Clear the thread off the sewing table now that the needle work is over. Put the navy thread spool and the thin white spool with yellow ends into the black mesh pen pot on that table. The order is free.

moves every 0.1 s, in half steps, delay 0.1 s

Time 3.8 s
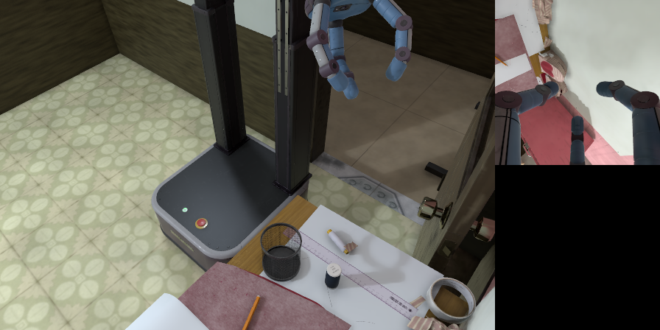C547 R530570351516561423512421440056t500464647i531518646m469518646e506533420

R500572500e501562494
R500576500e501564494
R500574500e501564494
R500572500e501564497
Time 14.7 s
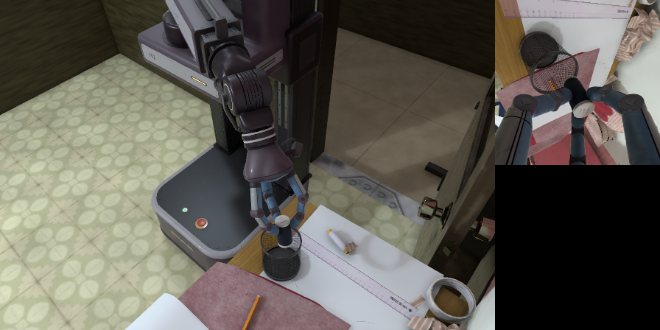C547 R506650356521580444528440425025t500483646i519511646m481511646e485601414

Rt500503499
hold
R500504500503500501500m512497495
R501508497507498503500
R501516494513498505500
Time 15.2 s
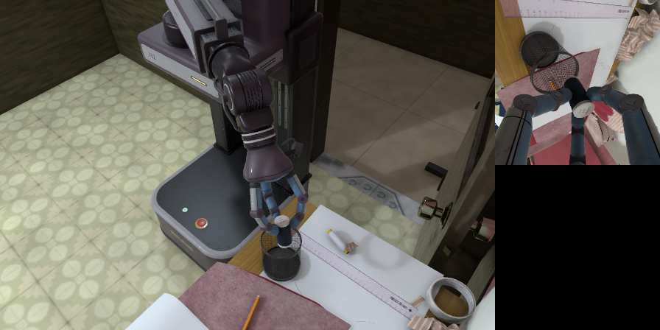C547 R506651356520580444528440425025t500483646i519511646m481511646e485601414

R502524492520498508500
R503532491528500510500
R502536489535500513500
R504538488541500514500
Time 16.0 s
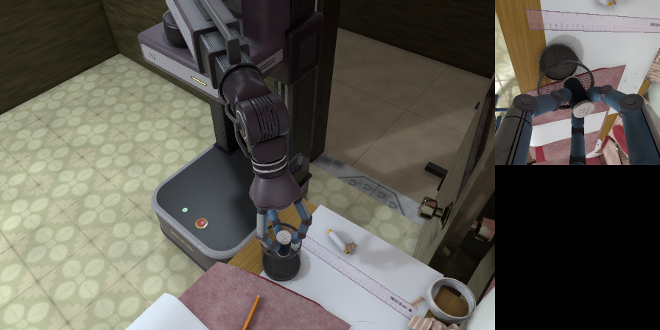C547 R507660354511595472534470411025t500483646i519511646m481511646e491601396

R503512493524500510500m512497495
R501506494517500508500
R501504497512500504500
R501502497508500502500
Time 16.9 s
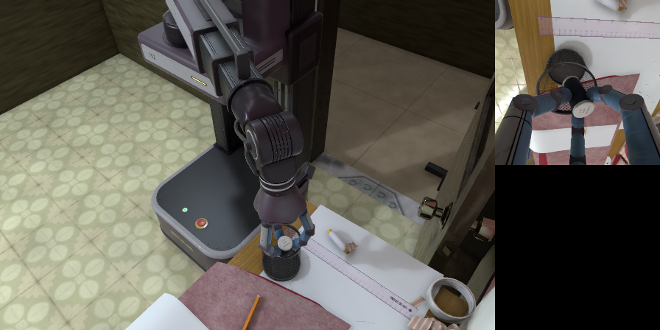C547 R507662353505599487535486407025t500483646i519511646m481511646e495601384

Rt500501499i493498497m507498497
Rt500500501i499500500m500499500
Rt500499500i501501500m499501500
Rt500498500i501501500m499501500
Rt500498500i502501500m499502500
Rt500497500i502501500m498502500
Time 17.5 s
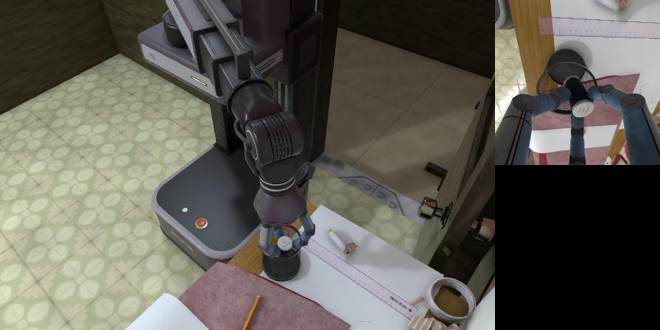C547 R507662353505599487535486407028t500482646i520512646m480512646e495601384

Rt500494500i503502500m497502500
Rt500494500i502501500m498501500
hold
hold
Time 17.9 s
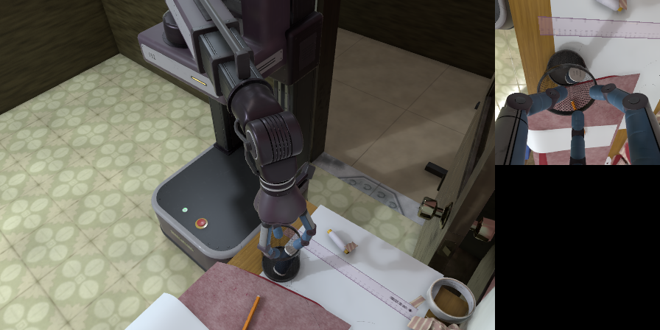C547 R507662353505599487535486407036t500476646i523513646m477514646e495601384

Rt500499500
hold
hold
hold
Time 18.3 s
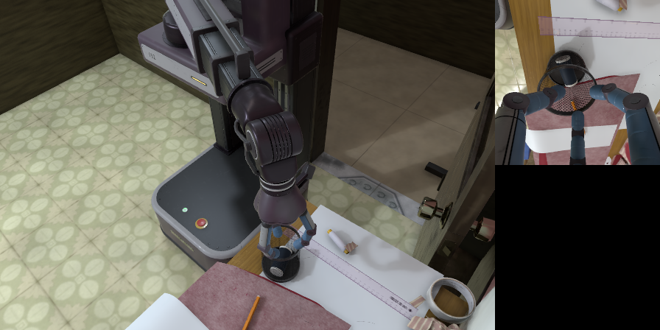C547 R507662353505599487535486407037t500474646i523513646m477514646e495601384

hold
hold
hold
hold
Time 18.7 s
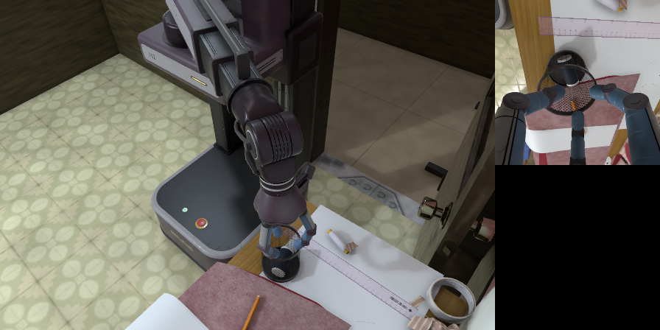C547 R507662353505599487535486407037t500473646i523513646m477514646e495601384

hold
hold
hold
hold
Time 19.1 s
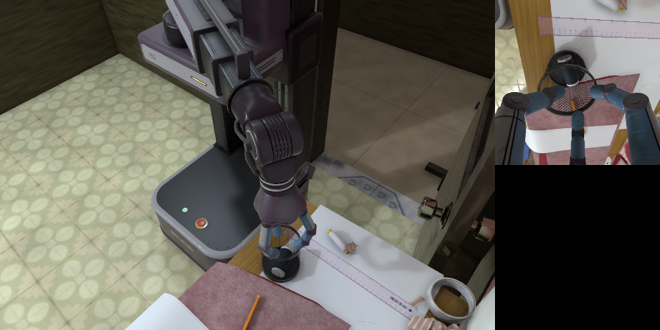C547 R507662353505599487535486407037t500473646i523513646m477514646e495601384

R500498500496500498500
R498496501492500496500
R498494501486500490500
R499490503481502486500
R502484506475510478500
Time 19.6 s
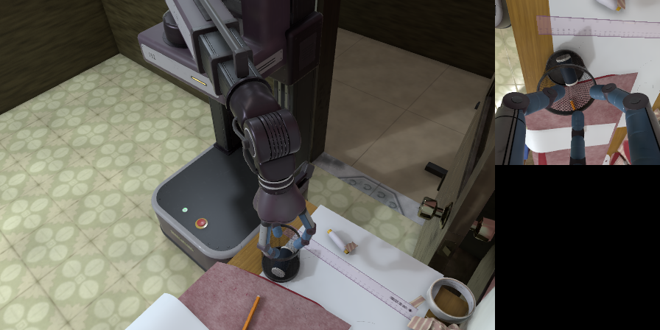C547 R507662353507598484535483408037t500473646i523513646m477514646e494601386

R507476510470520470500t500498500i502501500m498500500
R518468517471536461500
R530464523474550455500
R541462528481560450500
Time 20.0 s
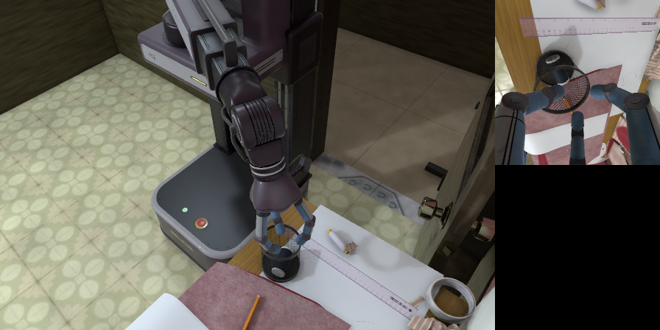C547 R508659353518594470523466409040t500472646i524514646m476514646e489601396

R548462532489564447500
R554464536496566447500
R558470536503568447500
R561478536511570449500
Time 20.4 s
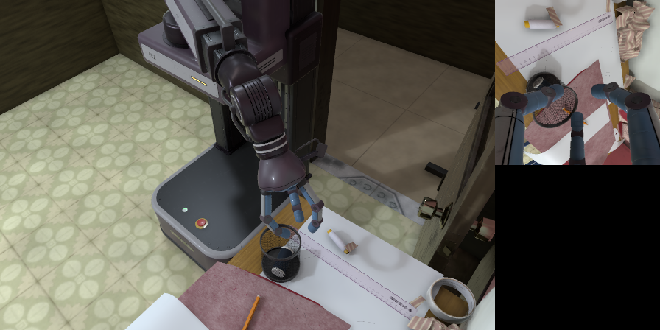C547 R515653357529584454483457411041t500471646i525514646m475514646e488601409

R562486538520570450500
R562494538524568453500
R561498536526566456500
R556500532525560462500
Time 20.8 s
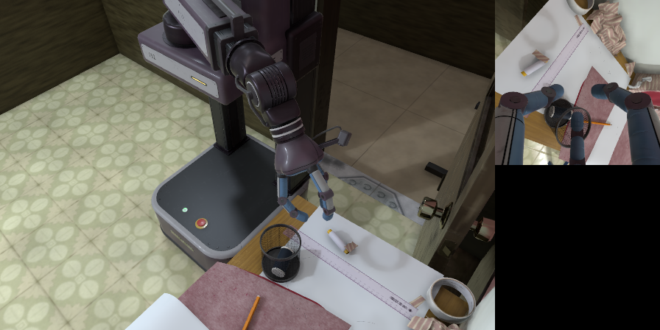C547 R525650363533580449443474422041t500471646i525514646m475514646e493601417

R550500527523552465500
R536500521518540473500
R525500515513530479500
R516500509
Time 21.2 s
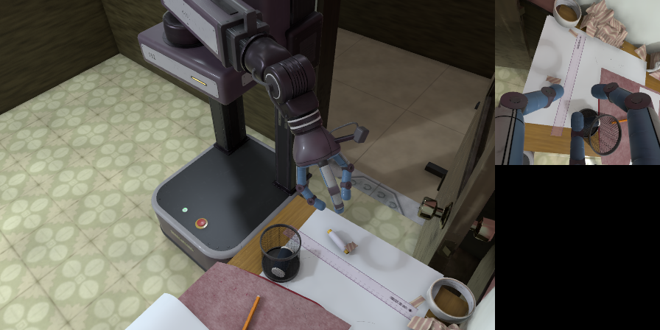C547 R533650367533580449419495441041t500471646i525514646m475514646e500601420

hold
hold
hold
hold
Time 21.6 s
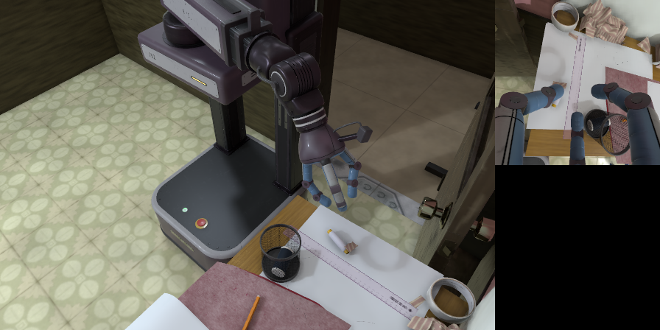C547 R535650368533580449415501447041t500471646i525514646m475514646e501601421

hold
R500508500e500508500
R498524501e500524500
R498544501e500542500
R500562500e502556496
R500576500e504562492
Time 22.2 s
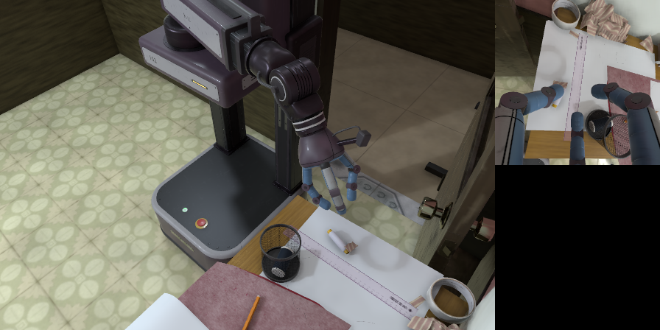C547 R535653369533579449415501447041t500471646i525514646m475514646e501604421

R500576500e506564494
R500574500e504564495
R500572500e502564499
R500570500e500564500
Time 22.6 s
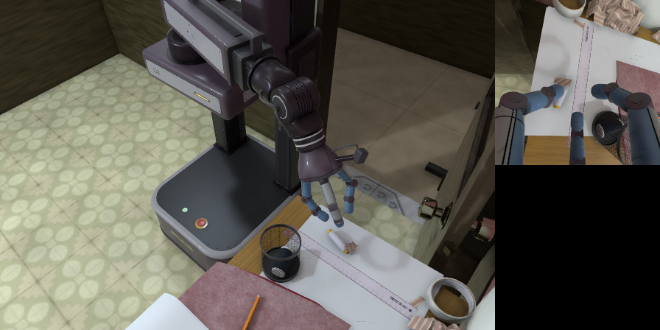C547 R535664369532580450415501447041t500471646i525514646m475514646e501614420

R500560500e498564504
R500544500e496548505
Re498528504
hold
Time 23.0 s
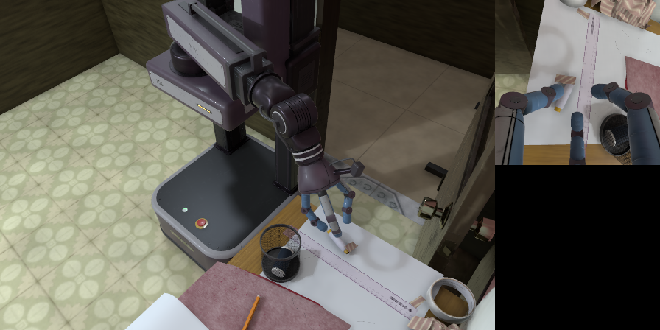C547 R535673369533580449415501447041t500471646i525514646m475514646e501623421

hold
hold
R500502500504500502500
R499508498507500503500
R501516497513500508500
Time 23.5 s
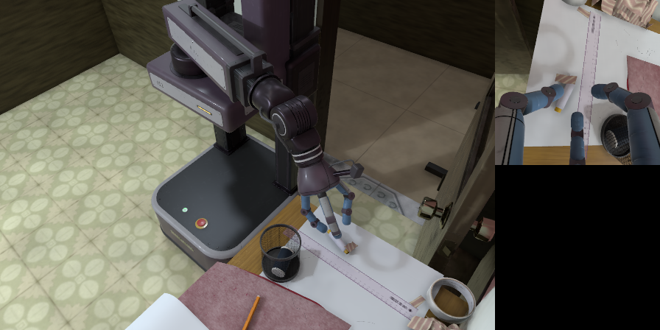C547 R535674369533580449415501447041t500471646i525514646m475514646e501625421

R502526496518500512500
R504534492526502516500
R506538491532502522500
R506538491537502523500
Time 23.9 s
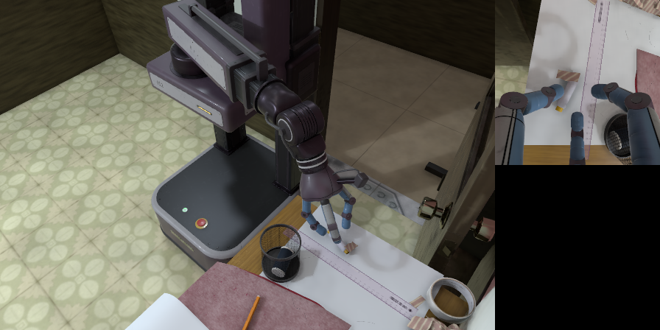C547 R535678368527586457415501448041t500471646i525514646m475514646e504625417

R506536491540500526500
R504532492541500525500
R504526492540500526500
R503520493537500523500
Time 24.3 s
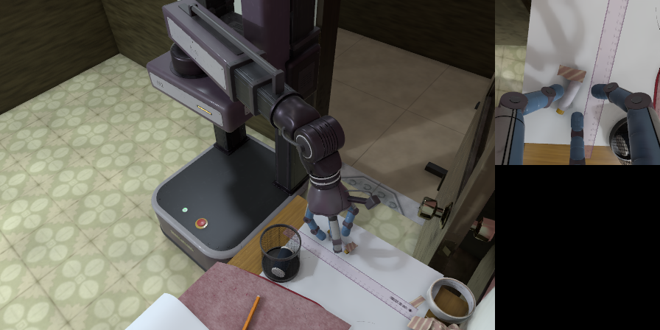C547 R535683367515596476415501448041t500471646i525514646m475514646e512624405

R504514495533500521500
R502508496528500517500
R502504499523500516500
R502502499518500512500
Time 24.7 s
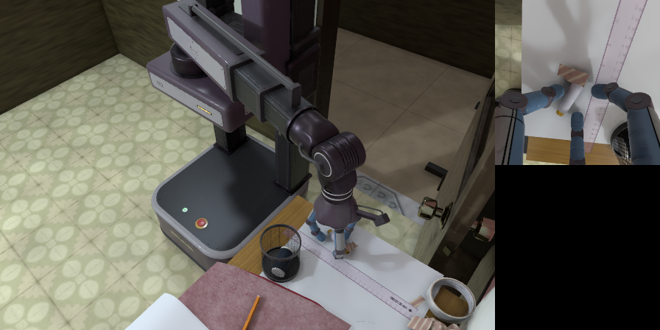C547 R536686367505600493415501448041t500471646i525514646m475514646e519624393

hold
R500500500508500504500
R500500500
hold
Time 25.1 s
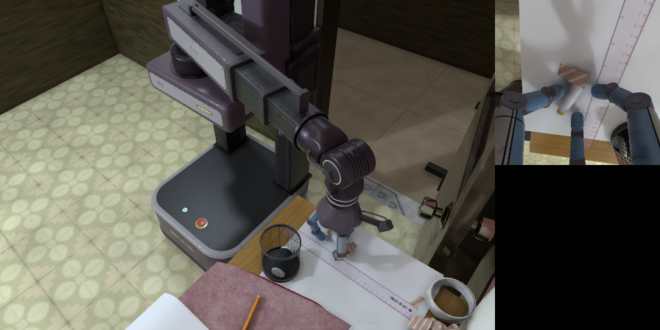C547 R536686367500600500415500448041t500471646i525514646m475514646e522624389

hold
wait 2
Rt500504500i497498500m504498500
hold
Rt500504500i497498500
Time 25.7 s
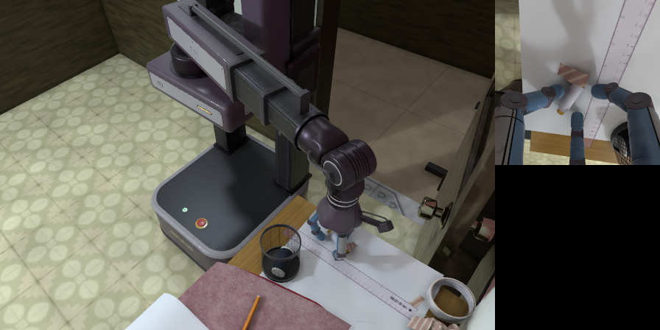C547 R536686367500600500415500448040t500472646i524514646m476514646e522624388

Rt500504500i497498500m504498500
Rt500504500i497498500m504498500
Rt500504500i497498500
Rt500504500i497498500m504498500
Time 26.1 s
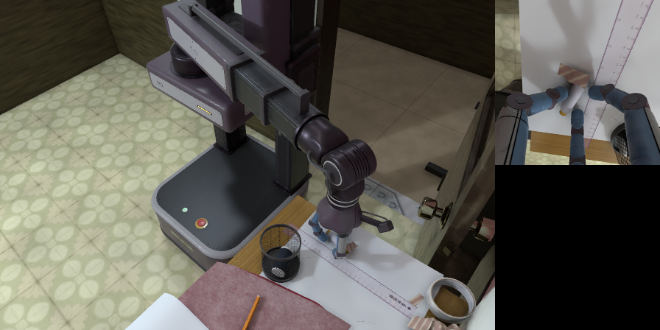C547 R536686367500600500415500448030t500478646i521512646m481511646e522624388

Rt500504500i497498500m504498500
Rt500504500m504498500
Rt500499500i497498501m499500500
Rt500499500i497498501m499500500
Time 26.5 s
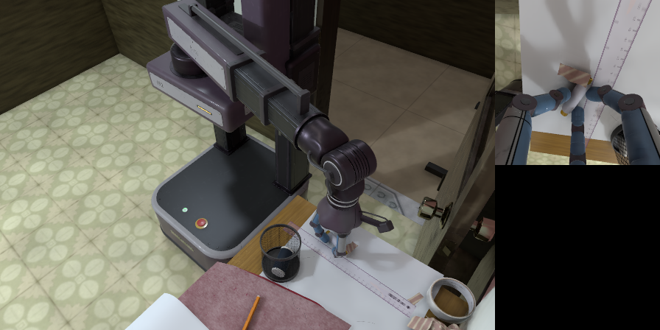C547 R536686367500600500415500448023t500481647i518510646m485510647e522624388

Ri496498501
Ri497498501
Ri498499500
Rt500504498i496497497m504497498
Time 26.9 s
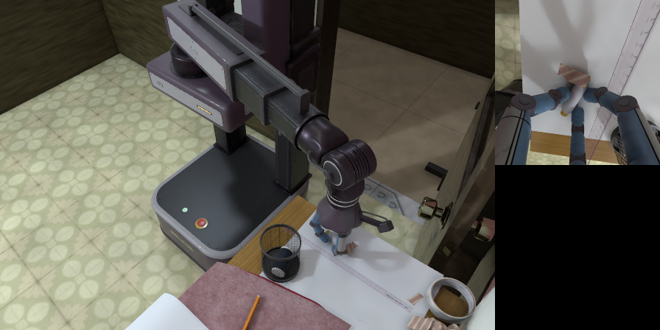C547 R536686367500600500415500448021t500480647i514509647m484510647e522624388

Rt500505498m505497498
Rt500506498i497497498m505497498
Rm502497499
hold
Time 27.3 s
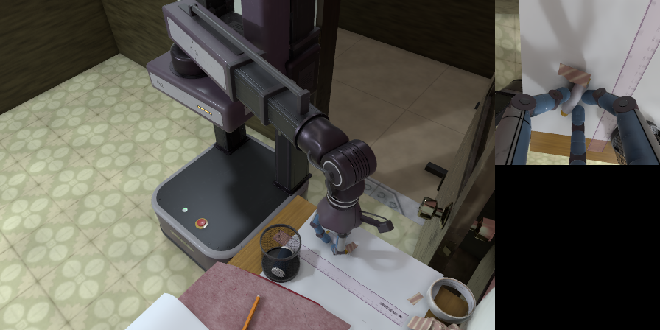C547 R536686367500600500415500448017t500481646i511508645m487509645e522624388

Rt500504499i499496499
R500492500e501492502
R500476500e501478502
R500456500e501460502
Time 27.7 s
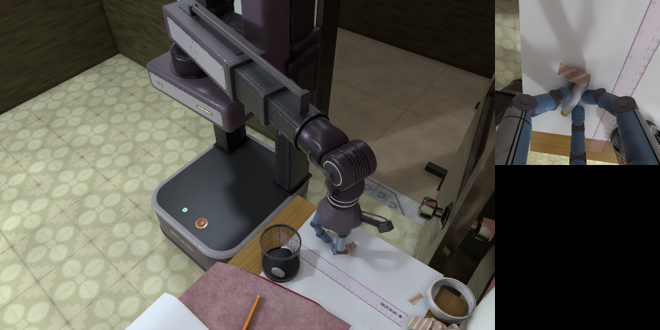C547 R536686367500600500415500448017t500481647i511507646m487509645e522624388

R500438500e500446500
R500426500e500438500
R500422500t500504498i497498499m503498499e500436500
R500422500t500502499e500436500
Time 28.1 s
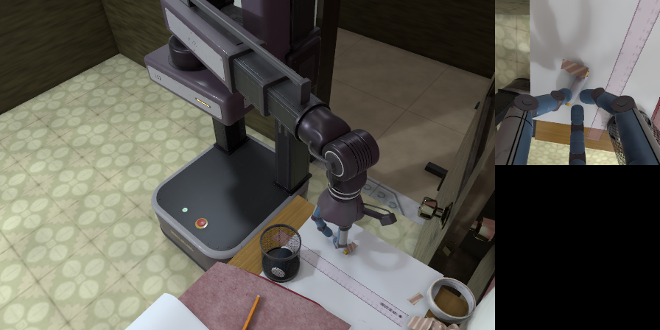C547 R536679367500600500415500448012t500484646i511505645m487507645e522617388

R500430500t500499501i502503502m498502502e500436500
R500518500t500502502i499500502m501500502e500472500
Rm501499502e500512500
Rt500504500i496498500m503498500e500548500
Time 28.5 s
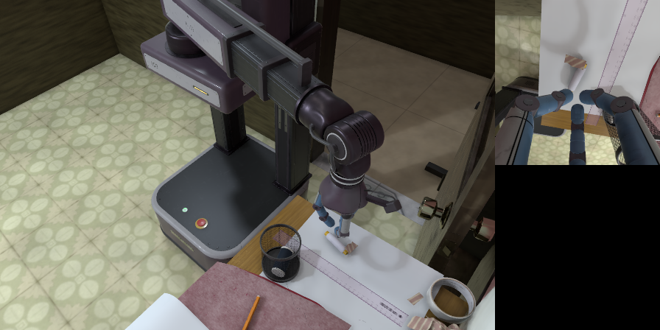C547 R536669367500600500415500448012t500485646i511506646m488507646e522608388

Rt500506500i495498500m504497500
Rt500506500i496498500m505497500
Rt500505500i496498500
R500502500500498500500t500495500i506503500m496502500
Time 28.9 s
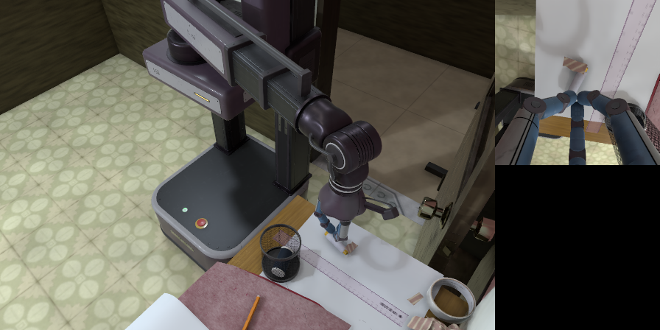C547 R536676367500600500415500448002t500491647i506504647m492505647e522614388

R499500498500494500500t500489499i511506499m491506499
R498500497500490500500t500484499i515508499m486508499
R496500498500486500500t500484500i515508500m486508500
R496500498500486500500m490506500
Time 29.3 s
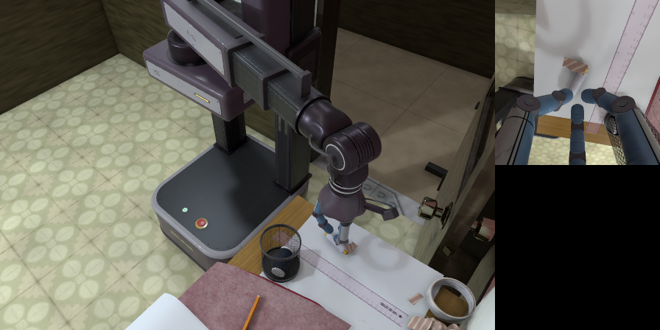C547 R536676367500600500416500446019t500482647i515508646m485508646e522614388

Rt500495500
R499500498
hold
hold
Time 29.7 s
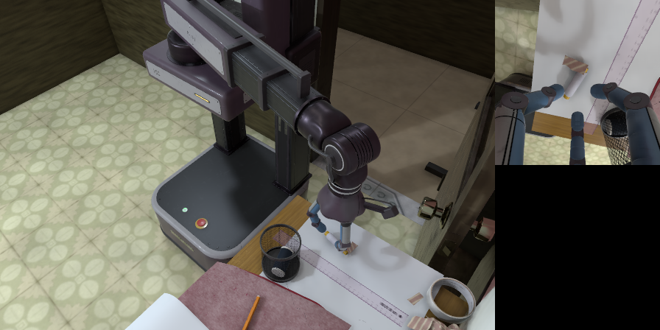C547 R535676367500600500419500441041t500472647i525514647m476514646e522614388

hold
R500508500e500508500
R500522500e500524500
R500542500e500540500
R500554500e500554500
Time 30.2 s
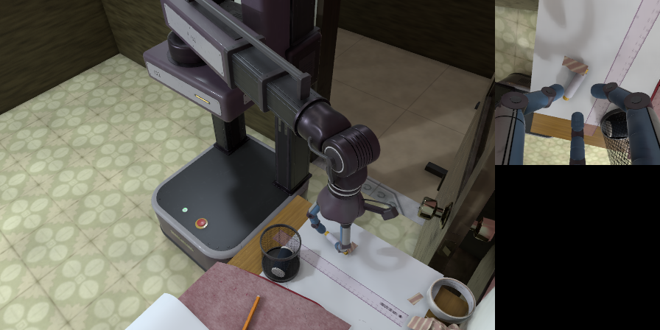C547 R535677366500600500419500441041t500472647i525514647m475514646e522615387

R500556500e500556500
R500544500e500544500
hold
hold
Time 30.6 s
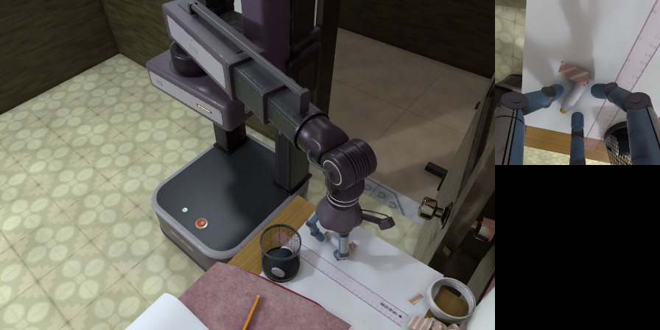C547 R535685366500600500419500441041t500472647i525514647m475514646e522623387

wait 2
Rt500502500i498499500m501499500
Rt500505500i495498500m504498500
hold
Rt500505500i495497500m504498500
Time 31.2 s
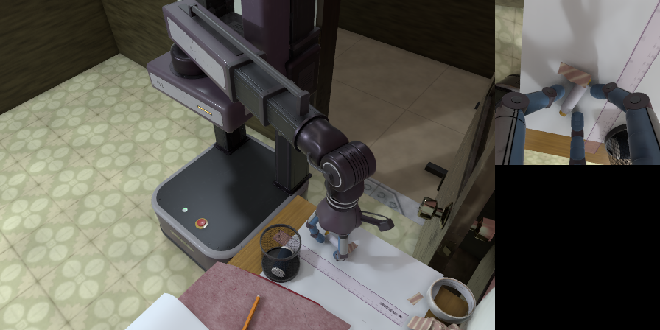C547 R535686366500600500419500441038t500474647i523513647m476514646e522625387

Rt500505500i495497500m504498500
Rt500505500i495497500m504498500
Rt500505500i495497500m504498500
Rt500505500i495497500m504497500
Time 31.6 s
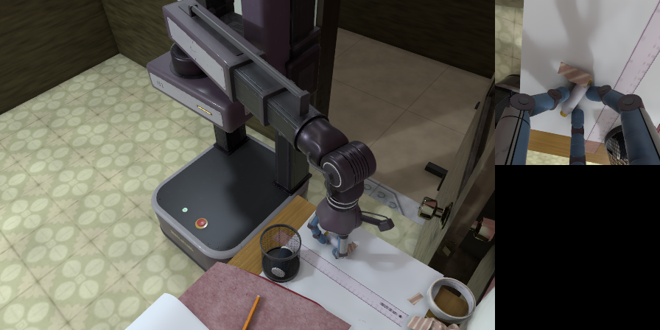C547 R535686366500600500419500441027t500479647i518510647m480512646e522625387

Rt500500499i499499500m504497500
Rt500499499m504497500
Rm504497500
Rm505496500
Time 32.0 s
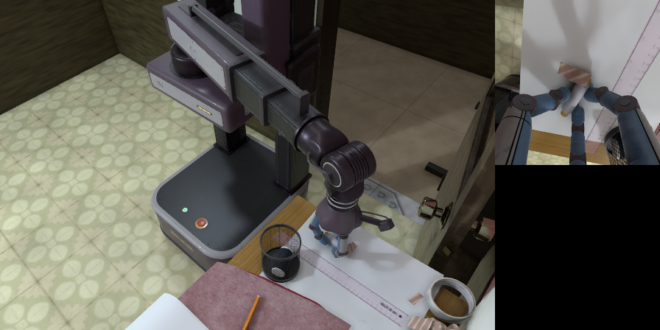C547 R535686366500600500419500441021t500480647i515509647m485510647e522625387

Rm505496499
Rt500502499i496497498m503498498
Rt500505499i493496497m505496497
hold
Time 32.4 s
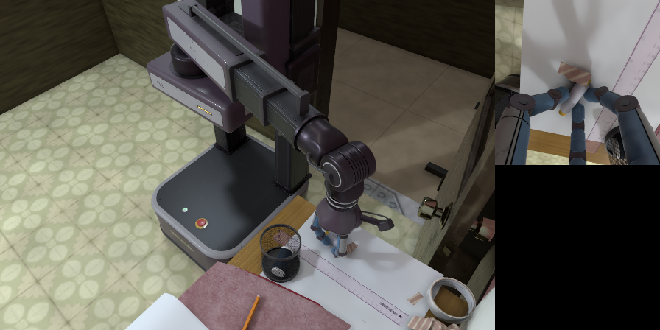C547 R535686366500600500419500441019t500479647i515509647m489507647e522625387

R500494500e498494501
R500480500e498480501
R500460500e498462501
R500440500e498448501
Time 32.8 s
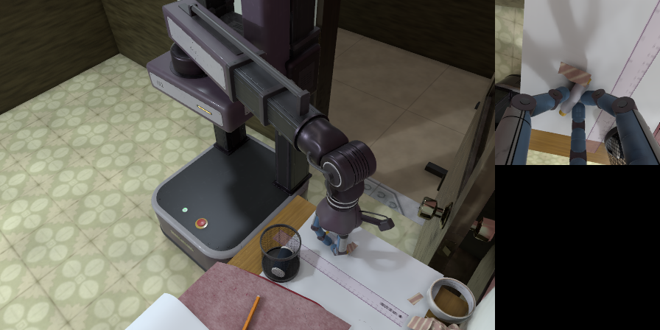C547 R535686366500600500419500441014t500480647i510508645m491507646e522624387

R500426500e498440501
R500422500e498436501
R498422501e498436501
R498428501e498436501
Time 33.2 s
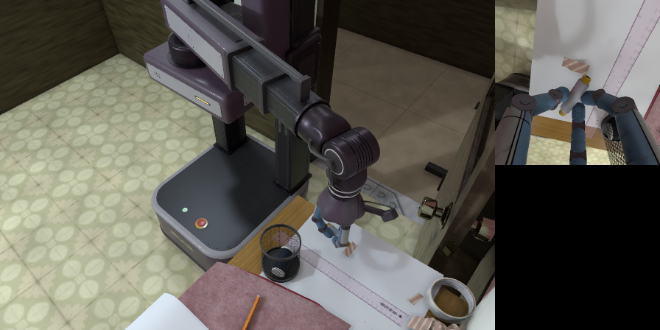C547 R535677366500600500419500441014t500480647i510507645m491507646e522615387

R498440501e498440501
R500460500
hold
hold
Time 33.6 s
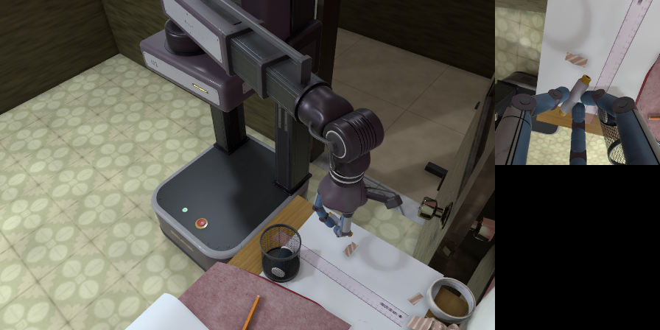C547 R535668367500600500419500441014t500480647i510507645m491507646e522606388

hold
hold
R497500499496500498500
R494498499493500497500
R491498497485502496500
